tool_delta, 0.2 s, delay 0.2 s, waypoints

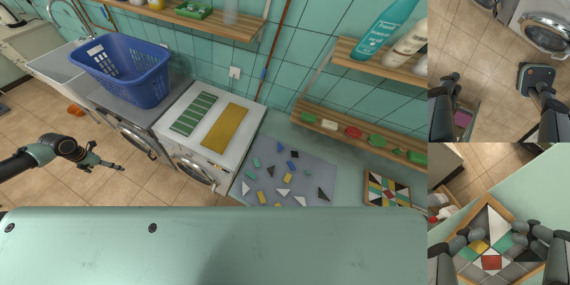R 743 770 -160, 0 100 0, -52 0 86, 39, tips 0 -29 130, 12 27 130, -12 27 130. L -511 643 228, 0 100 0, 100 0 0, 126, tips 0 75 145, 12 -74 147, -12 -74 147. Base. Camera 801, 0 87 50, 100 0 0

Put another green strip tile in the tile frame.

R501500487500500500499t500501499i500500500m500499500 L501500500 B500500500
